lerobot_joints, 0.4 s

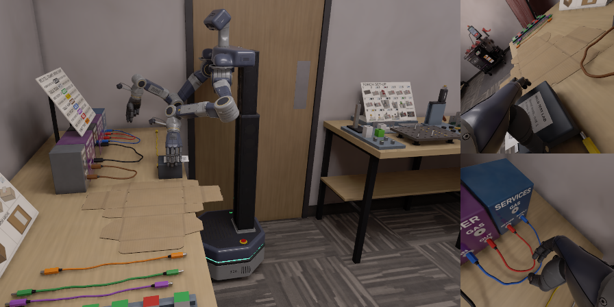R joints 3 49 -34 78 8 -112 105, 568 -94 143, 9 39 -92, 29 -89 -35, 29, tips 15 25 125, 23 68 125, 6 69 126, -10 40 66, -22 39 59. L joints 80 70 -113 111 31 -97 129, 369 412 64, 7 0 -100, -5 -100 -1, 96, tips 15 36 106, 21 -130 107, 4 -130 108, -13 -131 104, -31 -125 83. Torso joints 651. Base. Camera 421 1940 667, -21 -91 -35, -98 21 2
{"right_j1.pos": 3.2, "right_j2.pos": 49.3, "right_j3.pos": -34.5, "right_j4.pos": 77.6, "right_j5.pos": 8.1, "right_j6.pos": -112.5, "right_j7.pos": 104.6, "right_grip.pos": 30, "right_thumb_x.pos": 14.8, "right_thumb_y.pos": 24.7, "right_thumb_z.pos": 124.6, "right_index_x.pos": 23.1, "right_index_y.pos": 68.3, "right_index_z.pos": 125.2, "right_middle_x.pos": 5.9, "right_middle_y.pos": 68.8, "right_middle_z.pos": 125.6, "right_ring_x.pos": -9.9, "right_ring_y.pos": 40.1, "right_ring_z.pos": 66.0, "right_little_x.pos": -21.7, "right_little_y.pos": 39.0, "right_little_z.pos": 59.4, "left_j1.pos": 80.0, "left_j2.pos": 70.5, "left_j3.pos": -113.2, "left_j4.pos": 111.1, "left_j5.pos": 30.7, "left_j6.pos": -96.9, "left_j7.pos": 128.9, "left_grip.pos": 100, "left_thumb_x.pos": 15.2, "left_thumb_y.pos": 36.2, "left_thumb_z.pos": 105.7, "left_index_x.pos": 20.8, "left_index_y.pos": -129.6, "left_index_z.pos": 106.9, "left_middle_x.pos": 4.2, "left_middle_y.pos": -130.4, "left_middle_z.pos": 107.9, "left_ring_x.pos": -12.5, "left_ring_y.pos": -130.7, "left_ring_z.pos": 104.4, "left_little_x.pos": -31.0, "left_little_y.pos": -125.0, "left_little_z.pos": 83.4, "t1.pos": 651.2, "forward.pos": 0.0, "left.pos": 0.0, "turn_left.pos": 0.0}

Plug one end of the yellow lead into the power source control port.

{"right_j1.pos": 3.3, "right_j2.pos": 49.4, "right_j3.pos": -34.5, "right_j4.pos": 77.6, "right_j5.pos": 8.1, "right_j6.pos": -112.5, "right_j7.pos": 104.6, "right_grip.pos": 30, "right_thumb_x.pos": 14.4, "right_thumb_y.pos": 24.4, "right_thumb_z.pos": 124.8, "right_index_x.pos": 23.2, "right_index_y.pos": 68.3, "right_index_z.pos": 125.2, "right_middle_x.pos": 5.9, "right_middle_y.pos": 68.7, "right_middle_z.pos": 125.6, "right_ring_x.pos": -10.0, "right_ring_y.pos": 40.1, "right_ring_z.pos": 65.4, "right_little_x.pos": -21.4, "right_little_y.pos": 39.0, "right_little_z.pos": 59.4, "left_j1.pos": 80.0, "left_j2.pos": 70.2, "left_j3.pos": -113.5, "left_j4.pos": 110.8, "left_j5.pos": 30.3, "left_j6.pos": -96.6, "left_j7.pos": 129.0, "left_grip.pos": 100, "left_thumb_x.pos": 15.2, "left_thumb_y.pos": 32.2, "left_thumb_z.pos": 110.7, "left_index_x.pos": 20.8, "left_index_y.pos": -124.6, "left_index_z.pos": 110.9, "left_middle_x.pos": 4.2, "left_middle_y.pos": -125.4, "left_middle_z.pos": 111.9, "left_ring_x.pos": -12.5, "left_ring_y.pos": -125.7, "left_ring_z.pos": 108.4, "left_little_x.pos": -29.0, "left_little_y.pos": -121.0, "left_little_z.pos": 88.4, "t1.pos": 651.2, "forward.pos": 0.1, "left.pos": 0.2, "turn_left.pos": 0.0}
